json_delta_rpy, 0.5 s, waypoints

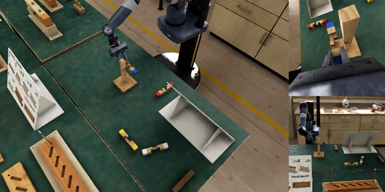R 614 197 919, -9 64 -77, 99 14 0, 25. Base. Camera 1005 1039 1902, -30 -47 -83, -84 54 0

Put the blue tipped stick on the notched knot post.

{"arm": {"position": {"x": 12.5, "y": 2.0, "z": -0.3}, "rotation": {"roll": 0.1, "pitch": -0.1, "yaw": -0.1}, "grip": 0.01}}
